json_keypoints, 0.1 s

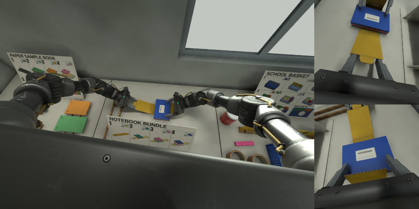R 506 -1 41, -3 72 -70, 100 4 0, 99. L 497 216 47, 1 -71 -70, -100 -2 0, 50. Base. Head 9 62. Camera 114 10 823, 46 7 -88, 15 -99 0
{"right": {"points": [509.8, -87.0, 124.9, 446.7, -3.6, 41.1, 565.9, 1.2, 41.1]}, "left": {"points": [495.6, 301.1, 131.2, 462.3, 215.1, 46.8, 532.4, 216.7, 46.6]}, "base": [0.0, 0.0, 0.000], "head": [0.149, 1.081]}

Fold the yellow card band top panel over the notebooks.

{"right": {"points": [509.6, -87.0, 124.0, 446.6, -3.9, 39.9, 565.8, 1.0, 40.0]}, "left": {"points": [495.6, 296.2, 148.0, 462.2, 210.1, 63.7, 532.3, 211.7, 63.4]}, "base": [-0.1, 0.0, 0.000]}
